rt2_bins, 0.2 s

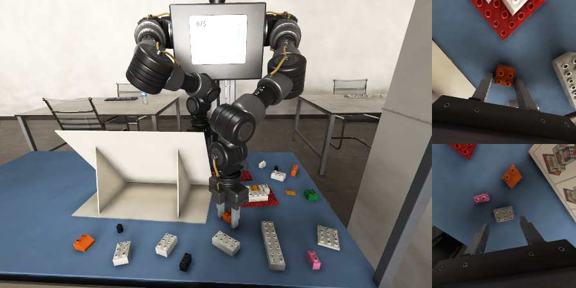R 221 -82 72, 0 0 -100, 79 -61 0, 62. L 540 6 15, 0 -1 -100, 77 63 0, 46. Base. Camera 996 -26 436, -92 1 -38, 2 100 -2

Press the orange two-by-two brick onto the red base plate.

0 128 128 128 128 128 128 111 128 128 128 128 128 128 148 128 128 128
